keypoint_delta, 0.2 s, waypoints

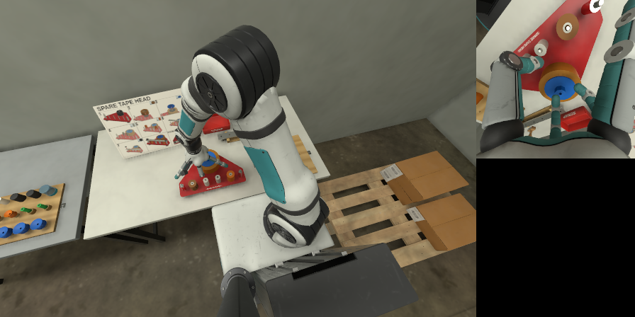R -172 757 381, 1 100 0, -25 0 97, 72, tips 0 -44 146, 113 -37 129, 26 36 146, -25 36 146, -113 -37 129. Base. Head -15 61. Camera 1776, 0 87 49, 100 0 0

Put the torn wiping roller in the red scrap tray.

R471501459499499495497500503t500500500i500500499m499500500r501499500l500500500 B500500500
